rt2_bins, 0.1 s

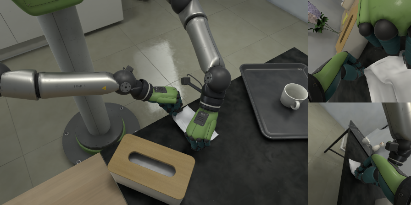R 519 196 51, 31 18 -93, 25 93 26, 0, tips 14 39 125, 24 48 125, 6 48 126, -10 43 56, -22 42 51. L 664 195 42, 26 9 -96, -31 95 0, 0, tips 16 -40 125, 24 -49 125, 5 -47 125, -10 -43 56, -22 -42 51. Camera 882 -97 708, -52 31 -80, 52 86 -1

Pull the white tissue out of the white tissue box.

0 128 124 123 128 128 128 255 128 128 128 128 128 128 128 128 128 128 128 128 128 128 128 128 125 123 128 128 128 255 128 128 128 128 128 128 128 128 128 128 128 128 128 128 128
